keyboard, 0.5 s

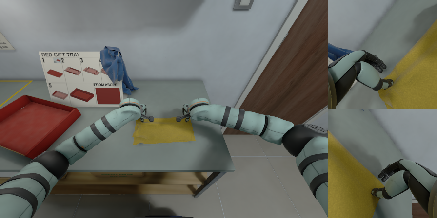R 115 512 422, 1 100 6, -8 -5 100, 30, tips 12 18 105, 17 61 106, 4 60 105. L -108 514 422, 0 100 5, -6 5 -100, 31, tips 13 -18 104, 18 -61 105, 3 -61 105. Base. Head 0 36. Camera 1315, 0 73 68, 100 0 0

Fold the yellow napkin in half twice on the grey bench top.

R> d2 r23 s1 k2 q4 L> a1 r19 k1 e2
